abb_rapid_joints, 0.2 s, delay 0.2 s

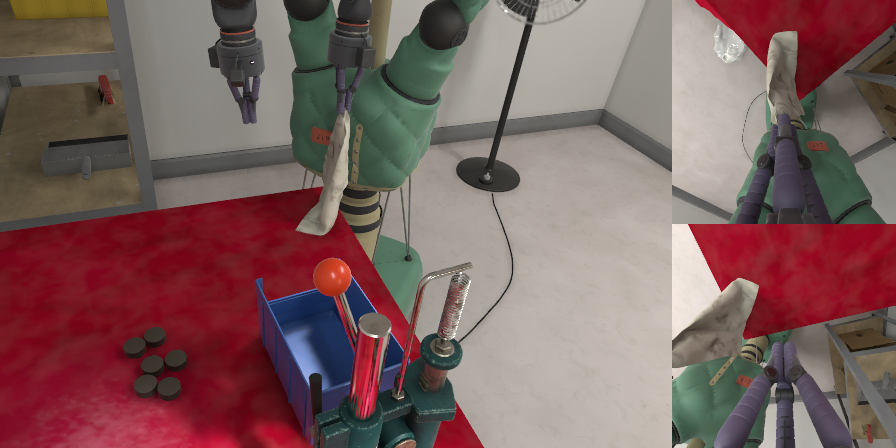R joints -16 26 5 104 -17 50 146, 497 -62 954, 0 12 -99, 87 -49 -6, 2. L joints -26 -11 38 113 -29 48 77, 361 79 960, 10 1 -99, 51 -86 5, 5. Torso joints 154. Camera 1326 480 1442, -74 -30 -60, -42 90 7
T_ROB_R: MoveAbsJ [-15.7,25.5,5.4,103.8,-16.8,50.1,146.4], vmax, fine, tool0;
T_ROB_R: g_MoveTo 1.9;
T_ROB_L: MoveAbsJ [-25.8,-10.9,37.9,112.7,-29.2,47.6,76.6], vmax, fine, tool0;
T_ROB_L: g_MoveTo 5.3;
Set_torso [154.4];

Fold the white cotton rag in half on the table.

T_ROB_R: MoveAbsJ [-3.5,21.9,7.3,109.3,6.4,39.2,107.0], vmax, fine, tool0;
T_ROB_R: g_MoveTo 41.3;
T_ROB_L: MoveAbsJ [-23.6,-4.5,32.0,101.1,-25.0,58.6,79.9], vmax, fine, tool0;
T_ROB_L: g_MoveTo 0.0;
